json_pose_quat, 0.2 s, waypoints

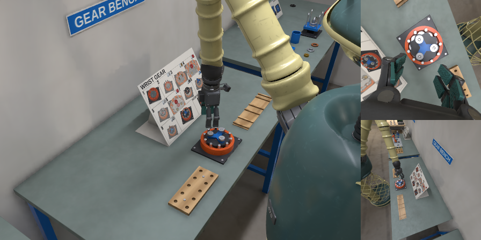R 281 -585 162, 0 0 -100, -10 99 0, 77. Base. Camera 446 504 1019, -3 -78 -62, -100 5 -1
{"arm": {"position": [0.281, -0.585, 0.162], "rotation": [0.002, 0.052, -0.999, -0.001], "gripper": 0.077}, "base": [0.000, 0.000, 0.000]}

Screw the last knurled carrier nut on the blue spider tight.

{"arm": {"position": [0.292, -0.573, 0.210], "rotation": [0.004, 0.053, -0.999, -0.002], "gripper": 0.106}}
